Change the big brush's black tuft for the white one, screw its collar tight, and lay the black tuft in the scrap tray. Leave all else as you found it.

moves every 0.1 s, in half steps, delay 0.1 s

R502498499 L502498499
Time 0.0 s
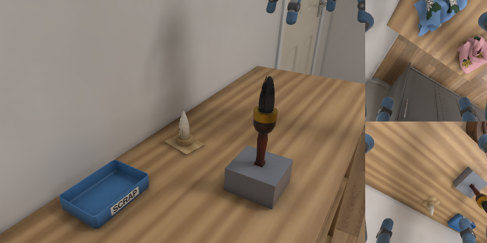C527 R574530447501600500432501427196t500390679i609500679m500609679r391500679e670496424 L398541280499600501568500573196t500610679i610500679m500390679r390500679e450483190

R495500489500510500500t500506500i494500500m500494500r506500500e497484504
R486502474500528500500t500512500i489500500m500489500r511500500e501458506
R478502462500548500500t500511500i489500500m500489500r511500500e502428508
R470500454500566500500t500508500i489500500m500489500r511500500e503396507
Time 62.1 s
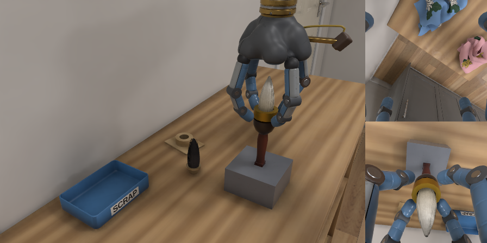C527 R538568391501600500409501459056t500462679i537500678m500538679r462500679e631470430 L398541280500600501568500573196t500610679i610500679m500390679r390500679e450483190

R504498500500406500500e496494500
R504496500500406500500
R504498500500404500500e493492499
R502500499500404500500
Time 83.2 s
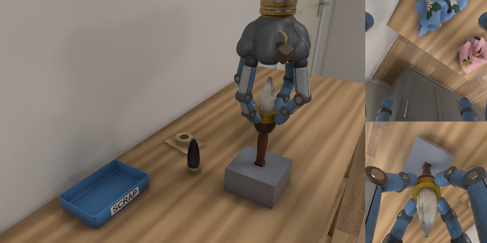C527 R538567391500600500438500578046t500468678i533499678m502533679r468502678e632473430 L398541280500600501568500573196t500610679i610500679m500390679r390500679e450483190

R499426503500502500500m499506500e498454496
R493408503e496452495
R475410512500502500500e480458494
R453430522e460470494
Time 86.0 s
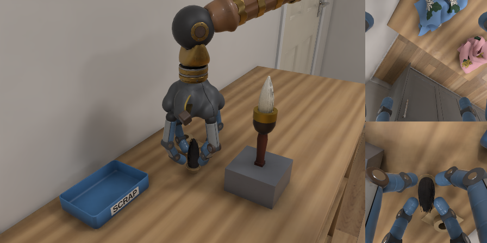C527 R503602405500600499442500582043t500469679i532500679m500532679r468500679e600495423 L398541280500600501568500573196t500610679i610500679m500390679r390500679e450483189

hold
hold
R500498500t500502500i499500500m500499500r502500500
R499498498t500505500i495500500m500496500r505500500
hold
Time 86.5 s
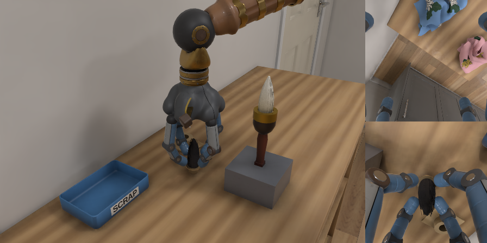C527 R503602405499600500442500582040t500470679i530500679m500530679r470500679e600496423 L398541280500600501568500573196t500610679i610500679m500390679r390500679e450483189

Rt500505500i495500500m500496500r505500500
Rt500505500i495500500m500496500r505500500
Rt500505500i495500500m500496500r505500500
Rt500505500i495500500m500495500r505500500
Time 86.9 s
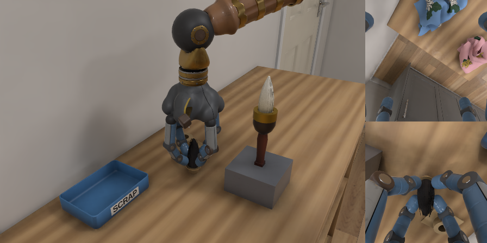C527 R503602405499600500442500582029t500477679i525500679m500525679r476500679e600496423 L398541280500600501568500573196t500610679i610500679m500390679r390500679e450483189

Rt500500499i495500500m499500500r501500500
Rt500503498i495500497m500495497r506500497
Rt500507496i490500494m500489494r512500493
hold
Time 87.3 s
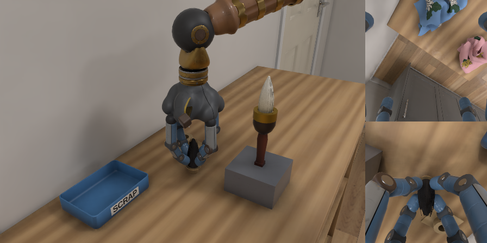C527 R503602405499600500442500582026t500478679i521500680m500524679r477500680e600496423 L398541280500600501568500573196t500610679i610500679m500390679r390500679e450483189

hold
Ri490500495
Rt500507497
Rr511499494
Ri489501494m499490495r512499494
R503492501t500507496m499489495
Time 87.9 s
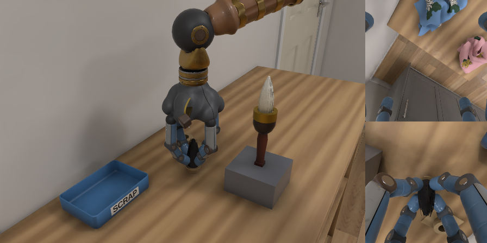C527 R503602405499600500442500582023t500480678i521500679m501522678r478501679e600496423 L398541280500600501568500573196t500610679i610500679m500390679r390500679e450483189

R502484499
R497468495
R489452490i488500494r513499493
R462446476t500508496m499488494e455474488
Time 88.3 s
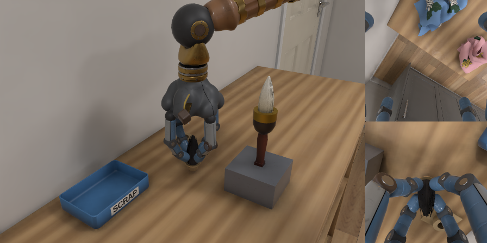C527 R502599404499600500442500582023t500480678i521500678m500522678r478500679e600494423 L398541280500600501568500573196t500610679i610500679m500390679r390500679e450483189

R432448459r514499493e429478476
R415460449i487500493m500487494e412490464
R408474450t500509496m500487493r515499492e406500455
R408484450i486501493e403504448
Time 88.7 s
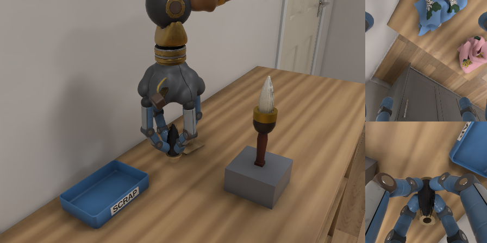C527 R489588396499600499442500582023t500480678i521500678m500522678r478500679e588490419 L398541280500600501568500573196t500610679i610500679m500390679r390500679e450483189

R410488449m499487493e405506443
R415494451501502502500e410510438
R426502455e421514440
R449514466
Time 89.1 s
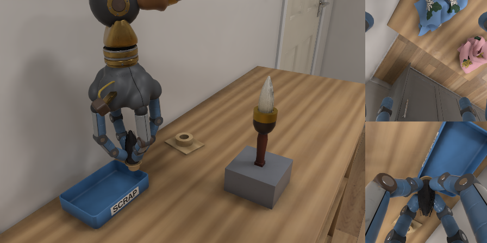C527 R469586385500600499443501582023t500480678i521500678m500522678r478500679e568490406 L398541280500600501568500573196t500610679i610500679m500390679r390500679e450483189

R471524480
R490518493
R500504500
hold
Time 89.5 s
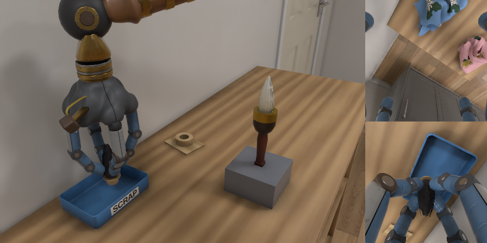C527 R461590380500600500443500582023t500480678i521500678m500522678r478500679e560493399 L398541280500600501568500573196t500610679i610500679m500390679r390500679e450483189

hold
hold
hold
R504514498
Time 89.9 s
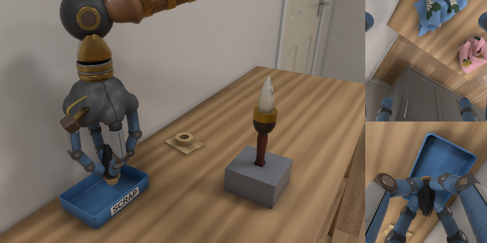C527 R461590380500600500443500582023t500480678i521500678m500522678r478500679e560493399 L398541280500600501568500573196t500610679i610500679m500390679r390500679e450483189

R504530498
R504540498
R504542500
R504532500e486518484
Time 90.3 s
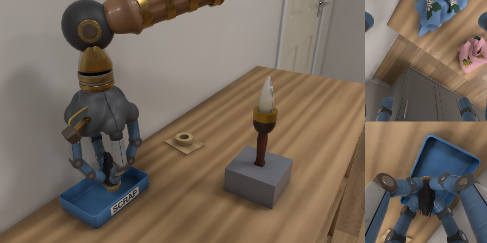C527 R460596379500600500443500582023t500480678i521500678m500522678r478500679e560497398 L398541280500600501568500573196t500610679i610500679m500390679r390500679e450483189

R504520500
R503508501
hold
hold
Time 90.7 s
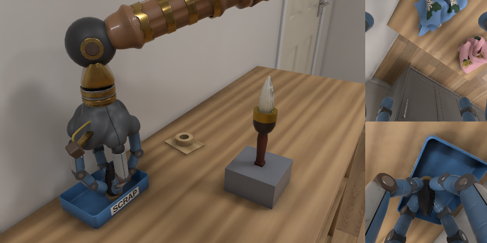C527 R461601380500600500443500582023t500480678i521500678m500522678r478500679e559499397 L398541280500600501568500573196t500610679i610500679m500390679r390500679e450483189

hold
R502498499500498500500t500505497i493500496m500493497r508500496
R504498498500496500500t500499500i499500500m500499500r501500500
R504498498500494500500i501500500m500501500r499500500
R504498500500494500500t500499500i502500500m500502500r498500500
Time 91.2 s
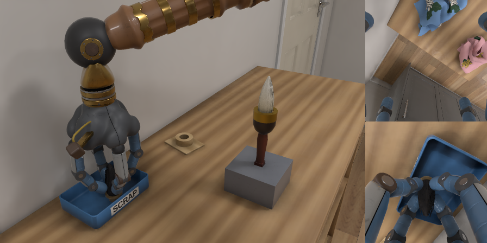C527 R460601379500600500442500581024t500479678i522500679m500523678r478500679e559500397 L398541280500600501568500573196t500610679i610500679m500390679r390500679e450483189

R503496501500494500500t500498499i502500499m500502499r498500499
R502490499500496500500t500497500i503500500m500502500r497500500
R504472498t500491500i508500500m500508500r492500500
R507454497498498501500t500486500i513500500m500514500r487500500
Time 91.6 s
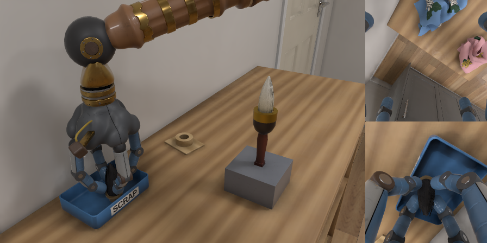C527 R460601380500600500438500579029t500477678i524500678m500525678r475500679e559499397 L398541280500600501568500573196t500610679i610500679m500390679r390500679e450483189

R513432494t500487500i513500500m500513500r488500500e506466513
R518418492500500500500m500507500e507456515
R519408489m500502501e507450515
R519408484e508452512
